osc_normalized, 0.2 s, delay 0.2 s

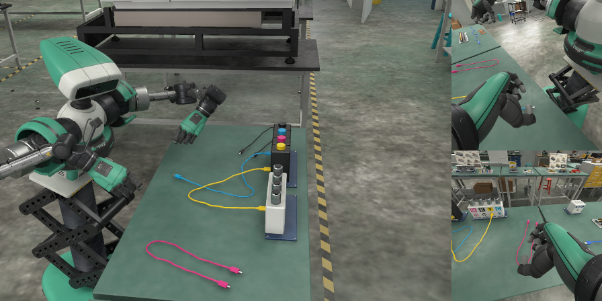R 491 -295 1045, 11 53 -84, 98 -21 0, 19, tips 17 23 106, 17 71 107, 6 44 74, -10 41 66, -22 39 60. L 409 131 972, -50 1 -87, 1 100 0, 18, tips 17 -23 107, 17 -70 107, 6 -44 75, -10 -40 66, -22 -39 60. Base. Camera 1192 -1196 1754, -36 80 -48, 92 39 -3

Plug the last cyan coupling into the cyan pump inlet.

[0.000, 0.000, 0.000, 0.000, 0.000, 0.000, 0.61, 0.000, 0.000, 0.000, 0.000, 0.000, 0.000, 0.000, 0.000, 0.000, 0.000, 0.000, 0.000, 0.000, 0.000, 0.000, 0.000, 0.000, 0.000, 0.000, 0.000, 0.000, 0.62, 0.000, 0.000, 0.000, 0.000, 0.000, 0.000, 0.000, 0.000, 0.000, 0.000, 0.000, 0.000, 0.000, 0.000, 0.000, 0.001, -0.042, -0.006]
